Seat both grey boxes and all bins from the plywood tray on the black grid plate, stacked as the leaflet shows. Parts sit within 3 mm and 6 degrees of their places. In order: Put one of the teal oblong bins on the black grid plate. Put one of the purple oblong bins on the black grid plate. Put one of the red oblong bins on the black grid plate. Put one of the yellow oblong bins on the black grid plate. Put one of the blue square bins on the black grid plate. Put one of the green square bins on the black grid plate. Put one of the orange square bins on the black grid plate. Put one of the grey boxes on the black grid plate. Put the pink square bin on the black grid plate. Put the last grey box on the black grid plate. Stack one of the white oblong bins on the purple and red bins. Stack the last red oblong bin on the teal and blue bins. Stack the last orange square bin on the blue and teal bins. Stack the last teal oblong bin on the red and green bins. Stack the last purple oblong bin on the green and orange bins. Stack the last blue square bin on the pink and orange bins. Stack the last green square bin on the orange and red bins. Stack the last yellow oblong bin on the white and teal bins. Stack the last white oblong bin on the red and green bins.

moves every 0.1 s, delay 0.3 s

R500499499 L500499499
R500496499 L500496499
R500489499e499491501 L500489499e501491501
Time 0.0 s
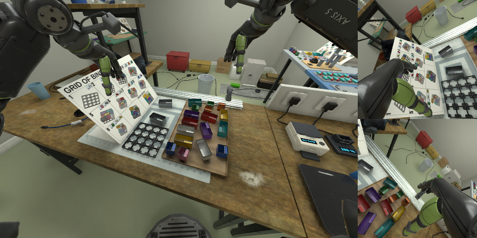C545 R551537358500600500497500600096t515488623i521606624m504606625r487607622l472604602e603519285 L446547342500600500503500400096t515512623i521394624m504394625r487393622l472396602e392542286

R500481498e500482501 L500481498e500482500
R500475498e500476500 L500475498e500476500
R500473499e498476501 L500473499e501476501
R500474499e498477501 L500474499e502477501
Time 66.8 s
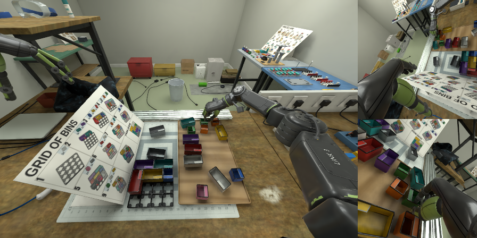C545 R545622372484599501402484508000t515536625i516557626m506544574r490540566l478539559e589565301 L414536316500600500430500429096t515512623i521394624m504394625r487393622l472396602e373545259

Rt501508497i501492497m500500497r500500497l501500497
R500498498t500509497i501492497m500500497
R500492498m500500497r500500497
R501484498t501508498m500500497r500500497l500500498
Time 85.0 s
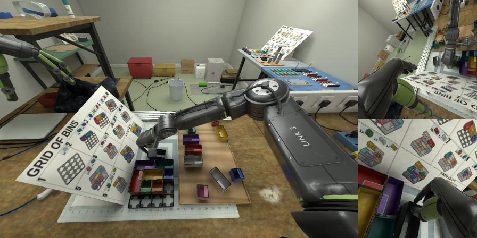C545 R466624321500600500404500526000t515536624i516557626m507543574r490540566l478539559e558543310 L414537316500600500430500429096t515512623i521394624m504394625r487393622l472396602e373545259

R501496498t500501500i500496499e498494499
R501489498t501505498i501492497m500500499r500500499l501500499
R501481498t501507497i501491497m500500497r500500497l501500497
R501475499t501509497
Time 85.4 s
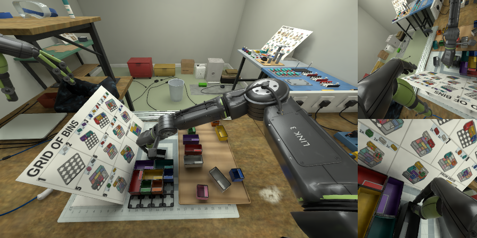C545 R466623321500600500404500526000t515539625i517553626m507543574r490540566l478539559e558543310 L414537316500600500430500429096t515512623i521394624m504394625r487393622l472396602e373545259

R503472495500496500500m500500497r500500497
R508471488500489500500m500500497r500500497l500500498
R512471479500481500500m500500497l500500498
R516475470500474499500m500500497r500500497l500501498
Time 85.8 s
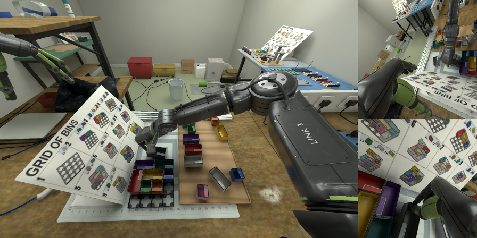C545 R465616321500600500404500527000t515539624i517552626m507544571r490540563l479539557e559538309 L414536316500600500430500429096t515512623i521394624m504394625r487393622l472396602e373544259

R518480465500469499500
R518485464499467499500m500500497r500501498l500501498e513515501
R519489464499466499500e510514501
R520491463499466500500e506515501
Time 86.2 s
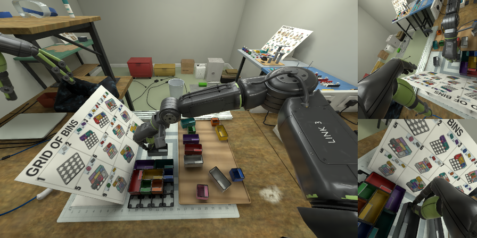C545 R470604313500600501400500501000t515539624i517552626m507544568r490540560l479540555e567536308 L414536316500600500430500429096t515512623i521394624m504394625r487393622l472396602e373545259

R520495463500467500500m500501499r500501499l500501499e503513501
R520497463500467499500
R520498463500467499500
R519499463500467499500
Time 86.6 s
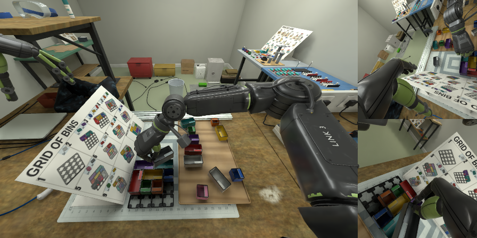C545 R477600298501600501412501453000t515539624i517552626m507544565r490541558l478541553e572542308 L414536316500600500430500429096t515512623i521394624m504394625r487393622l472396602e373545259

R519501463500466499500e486507503
R519502463500466499500e484504503
R517505467500471499500
R514509474500478499500
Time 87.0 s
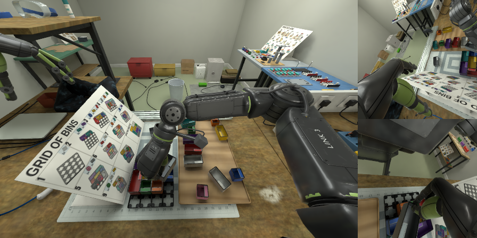C545 R485598282500600502444502417000t515539624i517552626m507545564r490541558l478542552e570546309 L414536316500600500430500429096t515512623i521394624m504394625r487393622l472396602e373545259

R509514484500486500500
R504520493500494500500
R502525498
R502528499e499513500
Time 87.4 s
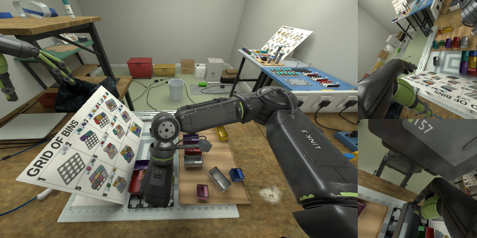C545 R492601269500600503484503401000t515539624i517552626m507545564r490541558l478542552e564549310 L414537316500600500430500429096t515512623i521394624m504394625r487393622l472396602e373545259

R501527498
R501522498500500500500
R501514499
R501506499
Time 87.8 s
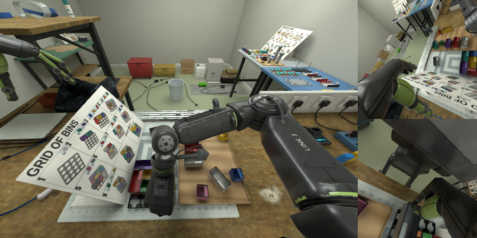C545 R493612267500600502489502401000t515539624i517552626m507545564r490541558l478542552e563555310 L414536316500600500430500429096t515512623i521394624m504394625r487393622l472396602e373545259

hold
hold
R497501502502501500500
R494503504503501500500
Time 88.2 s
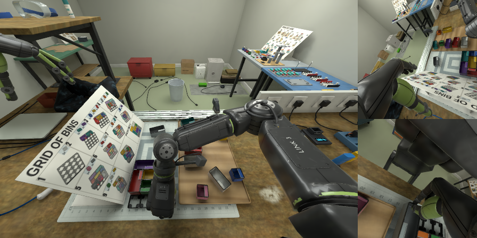C545 R493619267500600502489502401000t515539624i517552626m507545564r490541558l478542552e563559310 L414536316500600500430500429096t515512623i521394624m504394625r487393622l472396602e373545259

R496503502
R499503500
R501505499
R502506499
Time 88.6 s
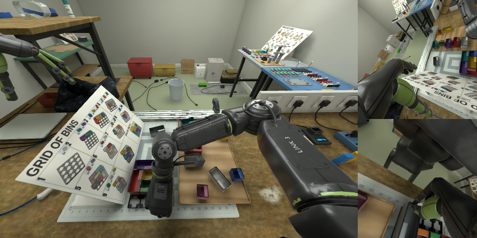C545 R491619268500600504488504401000t515539624i517552626m507545564r490541558l478542552e561558310 L414536316500600500430500429096t515512623i521394624m504394625r487393622l472396602e373545259

R501504499
hold
R501499499
hold
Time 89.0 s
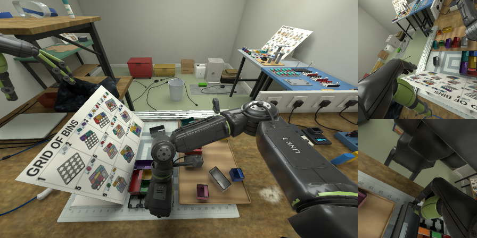C545 R491622268500600505489505401000t515539624i517552626m507545564r490541558l478542552e561560310 L414536316500600500430500429096t515512623i521394624m504394625r487393622l472396602e373545259

Rt501506498i501494498r500501500
Rt500502499i500498499
R501498499t500499500i500501500r500499500
R501497499t500497500i500503500r500499500
R501497499t500495500i499505500
R501497500t500493500i499508500m500499504r500500503l500499501
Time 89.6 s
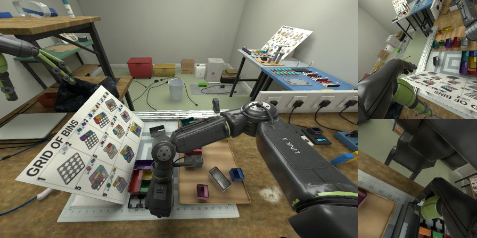C545 R491622268500600505489505401000t515539624i517552626m507545564r490542558l478542552e561560310 L414536316500600500430500429096t515512623i521394624m504394625r487393622l472396602e373545259

R501496501t500497500i499506500m500497504r500500504l501497503
R501490501m500498505r500499503l500499503
R501483501m500499504r500500502
R501475499m500500502r500500502l500500502e500484501
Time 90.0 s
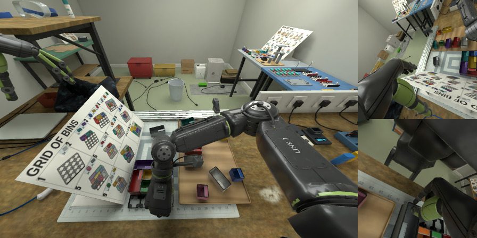C545 R491621268500600505489505401001t515534624i516557626m507544565r490541558l478541552e561560310 L414536316500600500430500429096t515512623i521394624m504394625r487393622l472396602e373545259

R502472498m500500502r500500502e501482501
R501480498m500500502r500500502e501487501
Rr500500502l500500502
Rm499501502r500500502
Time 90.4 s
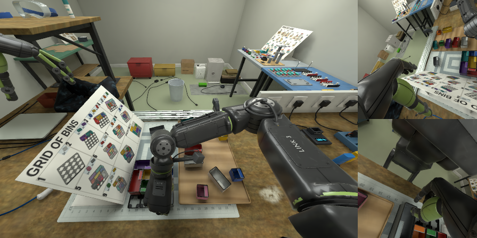C545 R491615269500600505488505401003t515533624i516560626m507542571r490541562l478540555e561556310 L414537316500600500430500429096t515512623i521394624m504394625r487393622l472396602e373545259

Rr500500502
Rl501500502 B499501500
Rm500501501 B494505500
R501499498 B484512499
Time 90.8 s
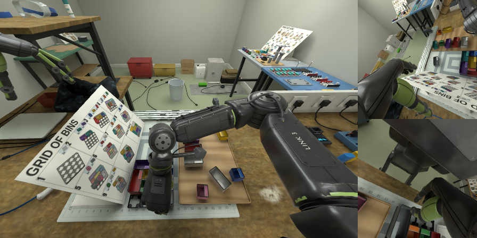C545 R491609269500600505488505401003t515533624i516560626m507542573r490541564l478539558e561552310 L414536316500600500430500429096t515512623i521394624m504394625r487393622l472396602e373545259

R500499496501500500500 B472521499
B462528499
B456534499
B453536499
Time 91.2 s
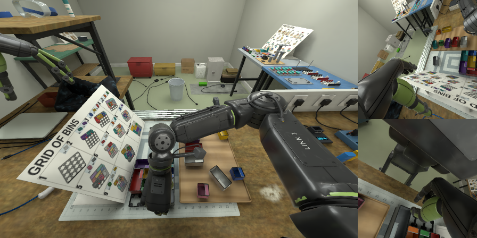C545 R490610268500600504488504401004t515533624i516560626m506543574r490541566l479539559e560552308 L414536316500600499430499429096t515512623i521394624m504394625r487393622l472396602e372544257

B453536499
B456533499
B463528499
B472521499
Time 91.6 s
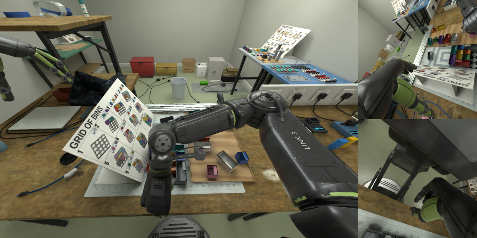C545 R491609268500600506489506401004t515533624i516560626m506544574r490541566l479539560e561552311 L414536315500600500430500429096t515512623i521394624m504394625r487393622l472396602e373545259

B483513499
hold
hold
hold
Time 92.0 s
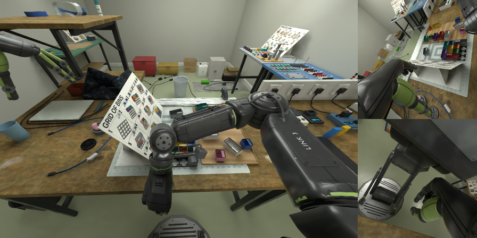C545 R492610269500600506488506401004t515533624i516560626m506544574r490541566l479539560e563552312 L415536317500600500430500429096t515512623i521394624m504394625r487393622l472396602e375545261

hold
hold
hold
hold
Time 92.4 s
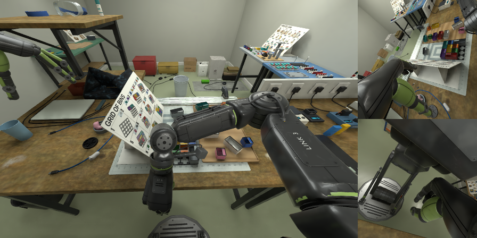C545 R491610269500600505488505401004t515533624i516560626m506544574r490541566l479539560e562552310 L415536316500600500430500429096t515512623i521394624m504394625r487393622l472396602e373544259

hold
hold
R510500506 L502499500
R518500512
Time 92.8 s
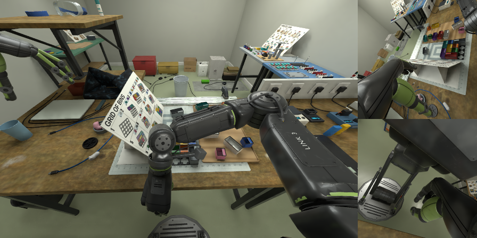C545 R491610269500600505488505401004t515533624i516560626m506544574r490541566l479539560e562552310 L414536316500600500430500429096t515512623i521394624m504394625r487393622l472396602e374545259

R526500521499501500500
R532499527499502500500
R537501530499502500500e539499491
R539504529499501500500
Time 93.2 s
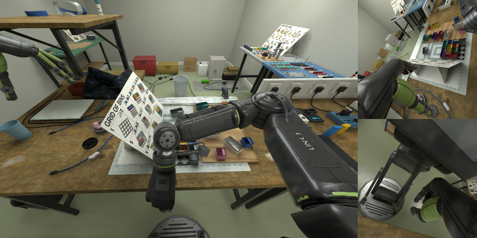C545 R495610271500600505488505401004t515533624i516560626m506544574r490541566l479539560e566552309 L414536316500600500430500429096t515512623i521394624m504394625r487393622l472396602e373545259

R540504530499501500500
R541502530
R541501531500501499500e529498486
R539502530499502499500e524497487
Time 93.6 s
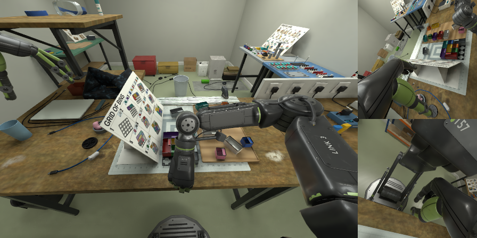C545 R509610284500600503486503401004t515533624i516560626m506544574r490541566l479539560e583552305 L414536316500600500430500429096t515512623i521394624m504394625r487393622l472396602e373544259

R538502531e520499488
R537502531499501500500e516500490
R538502530500501500500e516500489
R538502527500501500500e514500490
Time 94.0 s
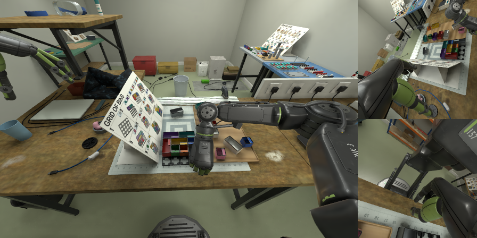C545 R526612297500600502484502401004t515533624i516560626m506544574r490541566l479539560e596553299 L414536316500600500430500429096t515512623i521394624m504394625r487393622l472396602e373545259

R533501521500501499500
R525502515499501499500
R513500508
R504499502
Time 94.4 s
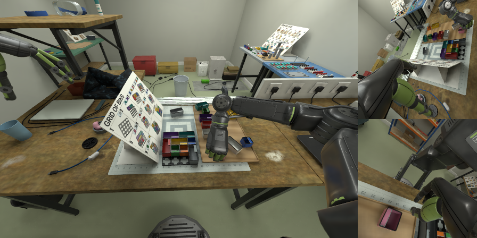C545 R543613310499600500482500402004t515533624i516560626m506544574r490541566l479539560e604553294 L414536316500600500430500429096t515512623i521394624m504394625r487393622l472396602e373545259

hold
hold
R499505499501501500500
R498510498
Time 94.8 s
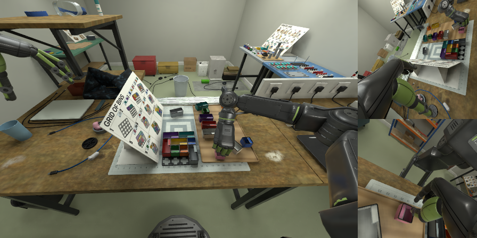C545 R549613314499600499481499402004t515533624i516560626m506544574r490541566l479539560e605553292 L414536316500600500430500429096t515512623i521394624m504394625r487393622l472396602e373545259

R499512498
R500511498
R501510498
R502509499
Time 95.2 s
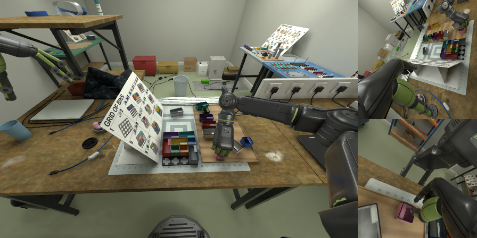C545 R549616314500600500480500402004t515533624i516560626m506544574r490541566l479539560e605555292 L414536316500600500430500429096t515512623i521394624m504394625r487393622l472396602e373545259

R502505499
hold
hold
hold
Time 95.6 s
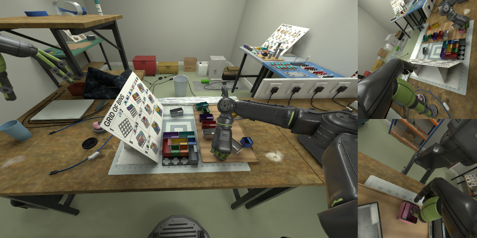C545 R549621314500600500480500402004t515533624i516560626m506544574r490541566l479539560e605557292 L414536316500600500430500429096t515512623i521394624m504394625r487393622l472396602e373545259

Rt501505500i501495500
hold
Rt500505500i500494500
Rt500504500i501494500
Rt500504500
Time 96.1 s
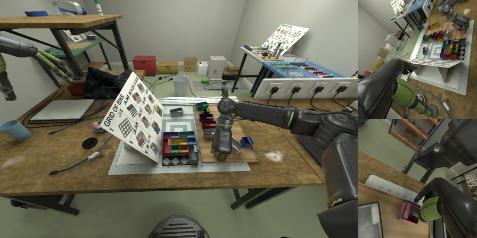C545 R549621314500600500480500402001t515535624i516558626m506544574r490541566l479539560e605557292 L414536316500600500430500429096t515512623i521394624m504394625r487393622l472396602e373545259

Rt500504500
R500496499t500503499i500495499
R500490498t501507497i501491497m500500497r500500498l500500498
R496482498500504500500r500500497
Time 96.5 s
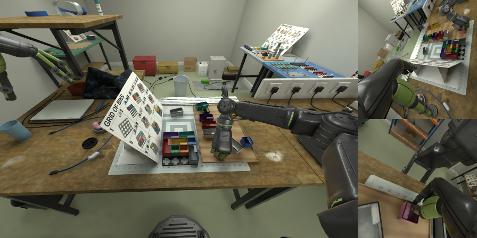C545 R549621314500600500480500402000t515539625i517554626m506544574r490541566l479539560e605557292 L414536316500600500430500429096t515512623i521394624m504394625r487393622l472396602e373545259

R489477498500510499500t501510497i501492498m500500497l501500497e501488500
R481474498500518499500t501510497i501494498m500500497r500500497e500486501
R472472499499526500500m500500497r500500497l501500498
R467471499499531500500i501492497m500500497l500500498
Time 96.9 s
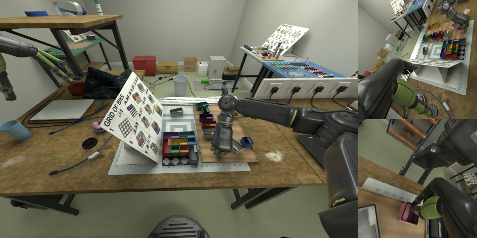C545 R547616314500600500476500403000t515538625i517550625m506544572r490541564l479539558e605556292 L414536316500600500430500429096t515512623i521394624m504394625r487393622l472396602e373545259

R465472498499533500500m500500497r499500497l500500498
R464474498499533501500e501489499
R464476497499533501500m500500497r500501498l500501498e500485499
R465478497499533501500
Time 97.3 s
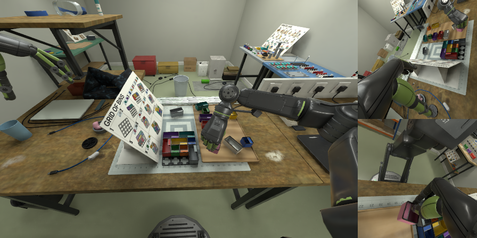C545 R535604314501600499440500420000t515539624i517552626m506544568r491540561l479539555e605550292 L414536316500600500430500429096t515512623i521394624m504394625r487393622l472396602e373544259

R465482497499533501500
R465486498499533501500m500501499r499501499l500501499
R464493497500533501500e492480503
R468501497500529501500e489481505
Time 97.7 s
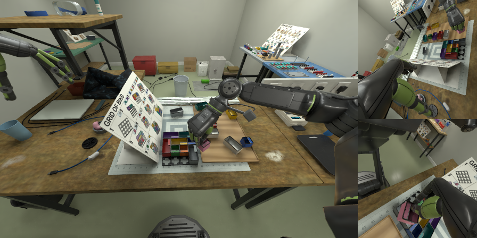C545 R519594313500600497410498457000t515539624i517552626m506544565r490541559l479540553e605544292 L414536316500600500430500429096t515512623i521394624m504394625r487393622l472396602e373545259

R476510498500523502500e489486505
R486521498500514502500e491496505
R495533498501506501500
R499541499
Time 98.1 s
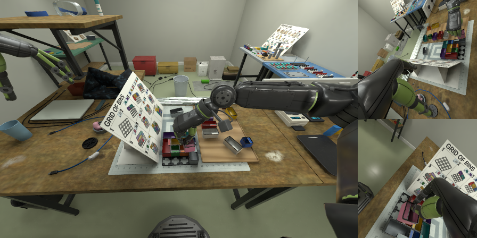C545 R504593312498600496400498501000t515539624i517552626m506545564r490542558l478541552e602537294 L414536316500600500430500429096t515512623i521394624m504394625r487393622l472396602e373545259

R500545499
R501540498
R501527497e496511504
R501514498
